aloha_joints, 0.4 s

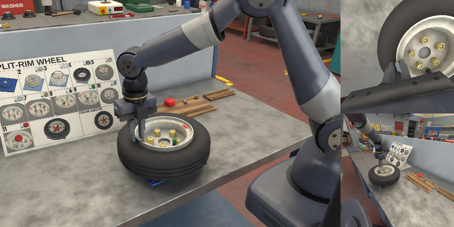R joints -42 42 75 0 63 44, 436 345 111, 0 0 -100, -3 -100 0, 18. Torso joints 530. Base. Camera -202 661 573, 73 -49 -48, -55 -83 2
[-0.741, 0.738, 1.304, 0.000, 1.097, 0.772, 0.17, 0.530, 0.000, 0.000, 0.000]

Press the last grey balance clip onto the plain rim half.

[-0.717, 0.708, 1.286, 0.000, 1.147, 0.757, 0.17, 0.530, 0.000, 0.000, 0.000]
